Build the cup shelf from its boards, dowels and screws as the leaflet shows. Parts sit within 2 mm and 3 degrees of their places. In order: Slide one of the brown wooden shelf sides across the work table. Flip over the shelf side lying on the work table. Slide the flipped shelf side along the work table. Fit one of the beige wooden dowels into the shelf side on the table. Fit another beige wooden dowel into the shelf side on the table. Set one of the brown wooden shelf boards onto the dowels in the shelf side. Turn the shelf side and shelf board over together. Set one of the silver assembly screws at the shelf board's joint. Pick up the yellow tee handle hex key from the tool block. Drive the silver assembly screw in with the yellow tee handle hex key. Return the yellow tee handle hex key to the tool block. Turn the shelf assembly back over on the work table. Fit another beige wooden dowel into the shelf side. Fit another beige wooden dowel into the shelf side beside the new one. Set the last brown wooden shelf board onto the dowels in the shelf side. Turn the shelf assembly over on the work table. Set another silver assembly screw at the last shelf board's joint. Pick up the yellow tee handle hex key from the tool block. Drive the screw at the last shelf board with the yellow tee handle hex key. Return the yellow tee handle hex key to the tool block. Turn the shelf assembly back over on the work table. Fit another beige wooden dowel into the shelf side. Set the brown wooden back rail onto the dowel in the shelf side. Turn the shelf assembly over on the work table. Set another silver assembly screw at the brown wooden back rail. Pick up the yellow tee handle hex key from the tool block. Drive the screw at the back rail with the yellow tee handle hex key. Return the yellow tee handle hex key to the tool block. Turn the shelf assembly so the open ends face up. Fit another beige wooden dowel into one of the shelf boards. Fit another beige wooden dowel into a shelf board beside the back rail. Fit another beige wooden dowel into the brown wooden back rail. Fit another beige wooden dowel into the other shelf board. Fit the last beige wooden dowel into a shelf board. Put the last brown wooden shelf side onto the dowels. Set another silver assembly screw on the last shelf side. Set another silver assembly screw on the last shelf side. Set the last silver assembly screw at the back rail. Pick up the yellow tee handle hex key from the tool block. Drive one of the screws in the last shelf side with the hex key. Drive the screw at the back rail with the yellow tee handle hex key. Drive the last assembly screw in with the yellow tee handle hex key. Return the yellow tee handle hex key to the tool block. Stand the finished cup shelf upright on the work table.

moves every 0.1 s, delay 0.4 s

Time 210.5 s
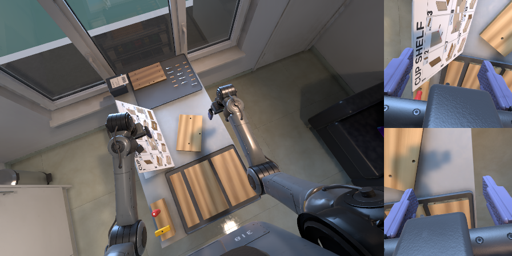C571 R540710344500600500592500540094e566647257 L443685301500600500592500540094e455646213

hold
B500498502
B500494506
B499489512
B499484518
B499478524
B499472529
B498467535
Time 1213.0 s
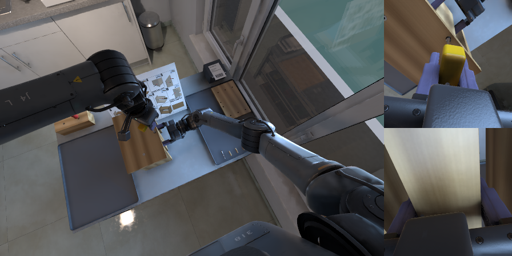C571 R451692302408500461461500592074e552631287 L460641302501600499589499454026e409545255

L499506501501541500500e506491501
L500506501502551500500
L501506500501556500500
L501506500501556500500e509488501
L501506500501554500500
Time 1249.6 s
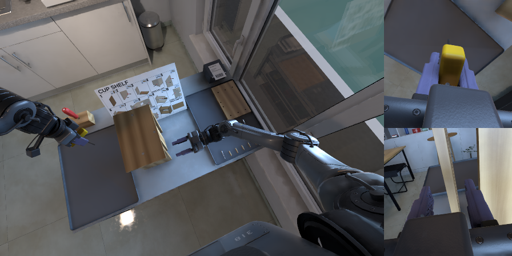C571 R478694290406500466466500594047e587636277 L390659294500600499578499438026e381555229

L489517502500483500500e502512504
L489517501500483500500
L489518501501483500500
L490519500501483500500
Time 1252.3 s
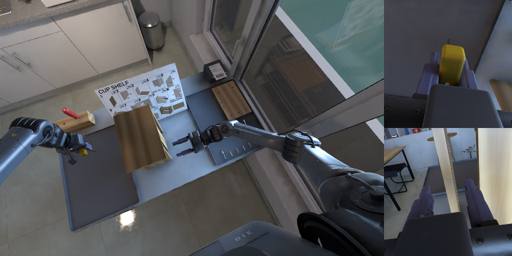C571 R478693289406500466466500594047e588636276 L373696292500600500592500538026e384583233

R506500496 B507504500
R507500495 B508504500
R508500495 B509505500
R508500494 B509506500
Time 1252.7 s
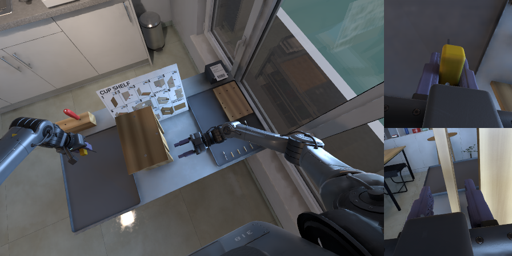C571 R480691286407500464464500593047e590634275 L373693289500600500592500540026e384581230

R509500493 B509506500
R510500492 B510506500
R511500493 B511506500
R510500493 B511506500
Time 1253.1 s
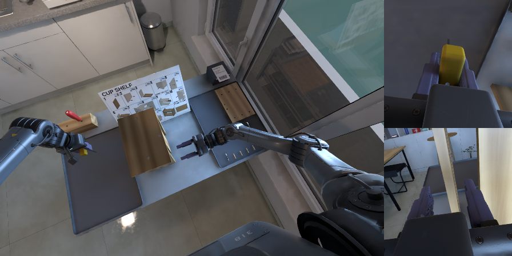C571 R484693287407500464464500593047e594636278 L373696292500600500592500540026e385583233

R510500492 B511507500
R511500492 B512507500
R511499492 B513507500
R512500493 B513508500
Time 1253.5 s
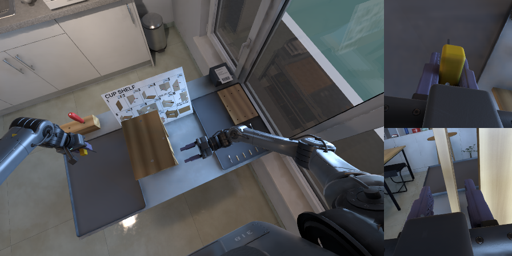C570 R491690282406501465465500594047e601631273 L376692291500600500592500539026e387579232

R513500491 B513508500
R512500490 B513508500
R513500491 B514508500
R513500491 B514508499
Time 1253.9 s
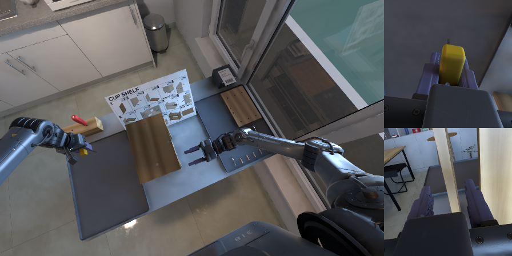C571 R493693281407500464464500593047e604634274 L373695293500600500592500540026e385583233

R512500491 B514508499
R513500490 B514509500
R513500490 B515509500
R513500490 B515509500
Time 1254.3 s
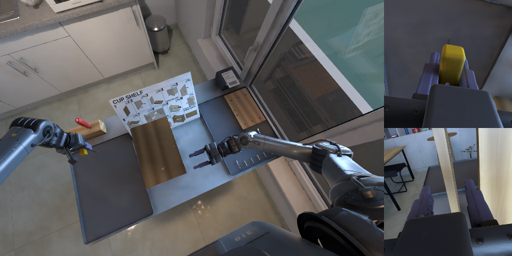C571 R500693273407501464464500593047e609632269 L374695289500600500592500540026e386582229

R514500491 B514508500
R514500491 B514508500
R514500490 B515509500
R513500491 B515509500
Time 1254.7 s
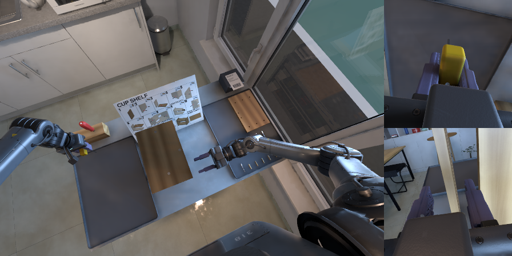C571 R503690267407501464464500593047e611626264 L371692288500600500592500540026e383579228

R513500491 B514508500
R513500490 B514508500
R513500490 B514508500
R512500492 B514508500
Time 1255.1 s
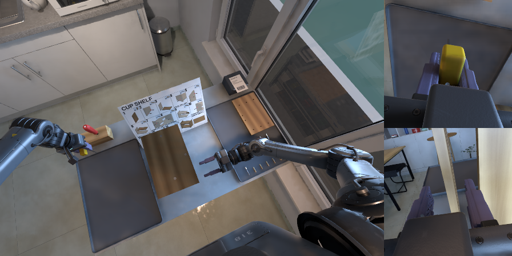C571 R510693263407500464464500593047e616627262 L372695287500600500592500540026e384582227

R513500491 B514508500
R513500491 B513508500
R512500491 B513508500
R511500491 B512508500
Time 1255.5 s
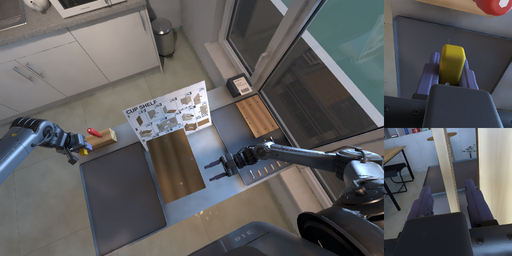C571 R518690264407501463463500593047e623622266 L374692291500600500591500541026e386580232

R511500492 B512507500
R511500492 B512507500
R511500493 B511507500
R509500493 B511506500
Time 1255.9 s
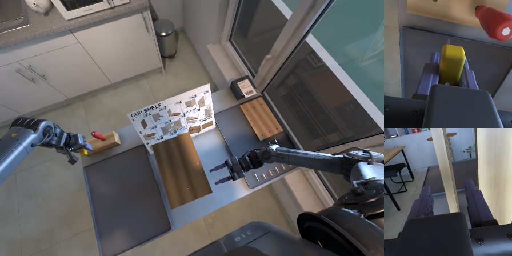C571 R525695258407500463463500593047e628625262 L376697290500600500592500540026e388584231

R509500493 B510506500
R509500495 B510506500
R508500494 B509505500
R508500494 B509505500
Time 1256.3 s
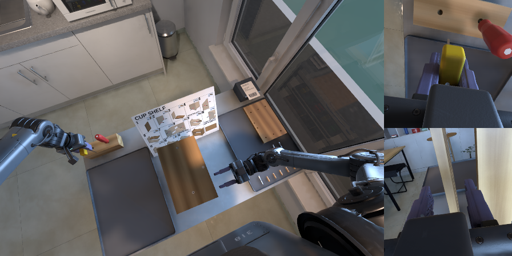C571 R530697251407500463463500593047e630624257 L375699287500600500591500540026e388586227

R508500494 B508505500
R507500495 B507504500
R506500496 B506504500
R506500496 B506504500
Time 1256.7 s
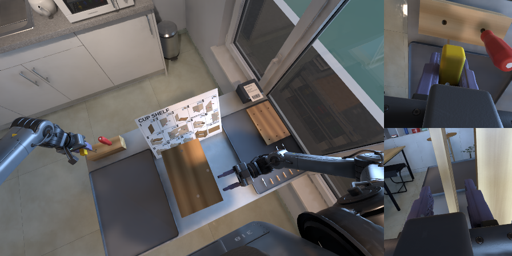C571 R528691250407500464464500593047e626617257 L370693290500600500592500540026e382580230

R504500496 B506503500
R504500497 B505502500
R504500498 B504502500
R503500498 B503502500
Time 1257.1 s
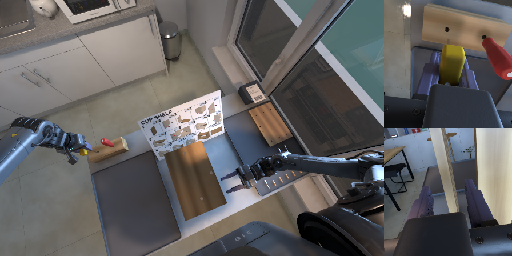C571 R537692248406500465465500594047e634616256 L377694292500600500592500538026e388581232

R502500498
B501501500
R502500499
hold
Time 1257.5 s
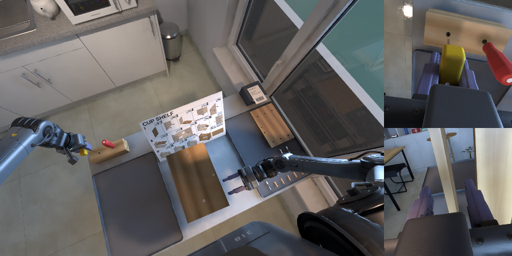C571 R537693246407500464464500593047e632616256 L374695289500600500592500540026e385582230

hold
hold
L500502500
L501505500
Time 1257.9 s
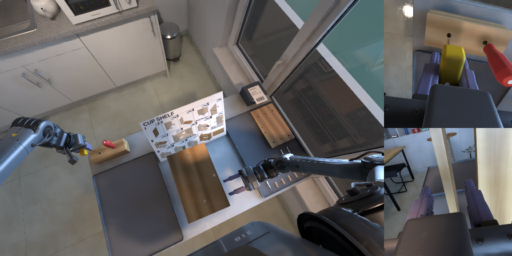C571 R535694249407500464464500593047e630617260 L371696291500600500592500540026e383584232

L502509500
L502513500
L501516500
L500518500
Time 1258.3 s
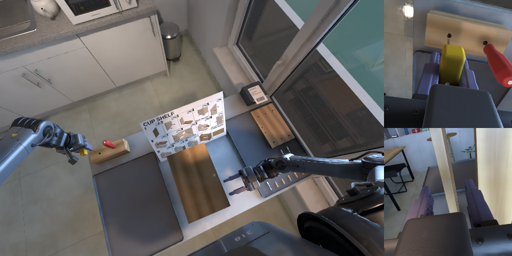C571 R535694249407500464464500593047e630617260 L371697291500600500592500540026e383584232

L499520500
L499522499
L499521500
L500520501
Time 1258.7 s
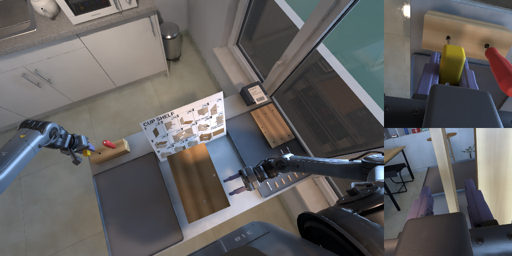C571 R535694249407500464464500593047e630617260 L372702291500600500592500540026e385588234

L500517501
L500514500
L500510499
L500507499
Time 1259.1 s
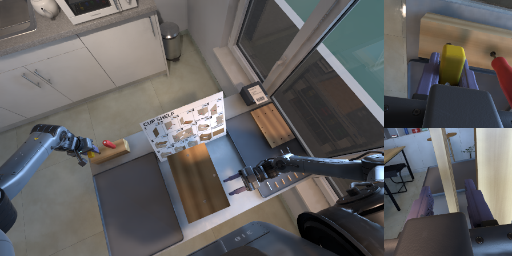C571 R535694249407500464464500593047e630617260 L372712291500600500592500540026e390595236

L499504501
L500503501
L500502500
hold
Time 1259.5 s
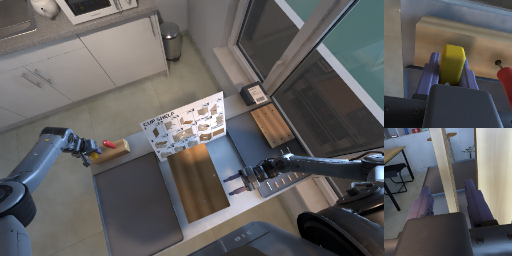C571 R535694249407500464464500593047e630617260 L372718291500600500592500540026e395600238

hold
L500500500500500500521
hold
hold
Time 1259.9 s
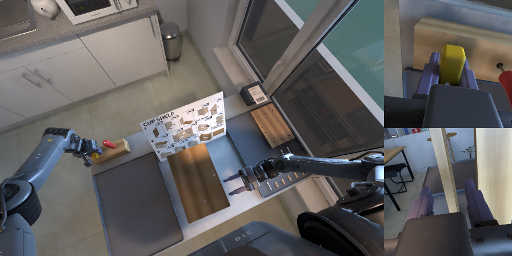C571 R535694249407500464464500593047e630617260 L372720291500600500592500540026e396602239

hold
hold
hold
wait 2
L500498500
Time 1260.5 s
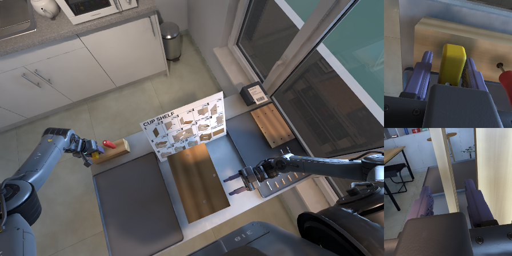C571 R535694249407500464464500593047e630617260 L372720291500600500592500540047e396602239

L501495499
L500486499
L499475499e481477492
L499467500
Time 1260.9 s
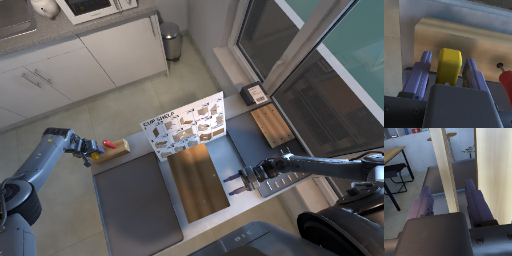C571 R535694249407500464464500593047e630617260 L372720291500600500592500540047e396602239

L500463500
L501466500
L500474500
L500484500
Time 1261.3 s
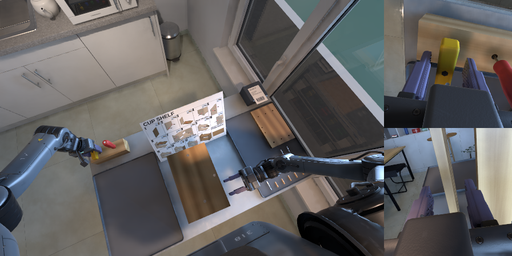C571 R535694249407500464464500593047e630617260 L372711291500600500592500540047e391596236

hold
hold
L500500500
hold
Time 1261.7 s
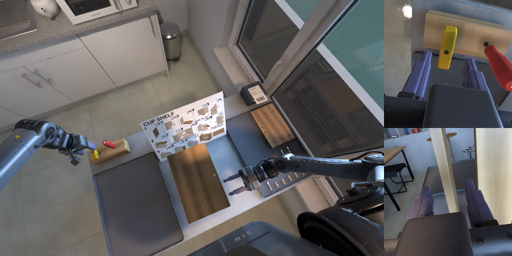C571 R535694249407500464464500593047e630617260 L372698291500600501592500540047e384586232

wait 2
R499500501
B498499500
R498500502 B497499500
R497500502 B496498500
R495500504 B495497500
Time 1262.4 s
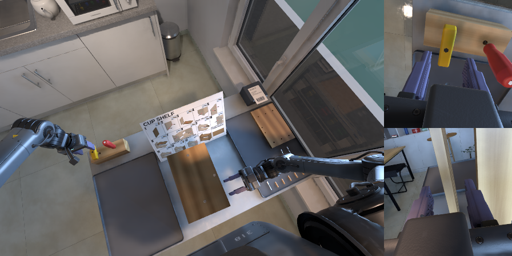C571 R535694249407500464464500593047e630617260 L372697291500600500592500540047e383585231

R495500505 B494497500
R494500505 B493497500
R492500506 B492496500
R492500507 B491496500
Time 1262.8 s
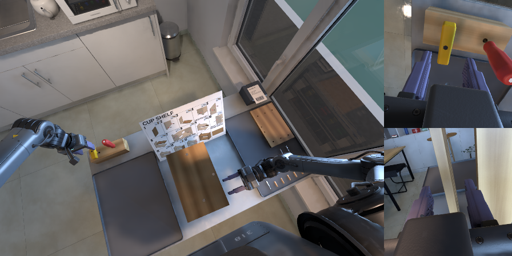C571 R539692247406500465465500594047e635615255 L378695291500600500592500538047e388583232

R493500508 B490496500
R491500508 B489495500
R490500508 B488494500
R490500509 B488494500
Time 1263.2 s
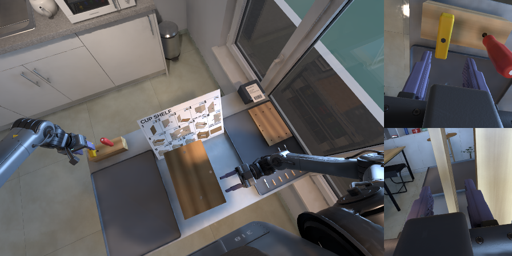C571 R535696248407500464464500593047e632621255 L376699288500600500592500540047e386587228

R489500509 B487494500
R488500510 B486494500
R489500510 B486494499
R488500510 B486493499
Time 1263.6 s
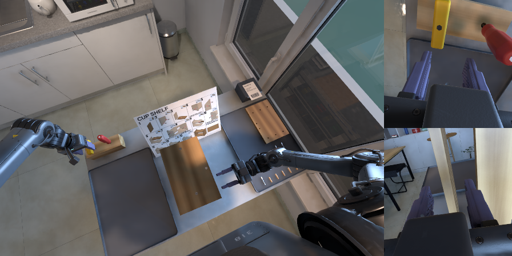C571 R531694253407500464464500593047e630621259 L376697289500600500592500540047e387585230

R487500511 B486493500
R488500511 B485493500
R488500510 B485493500
R488500510 B485493500
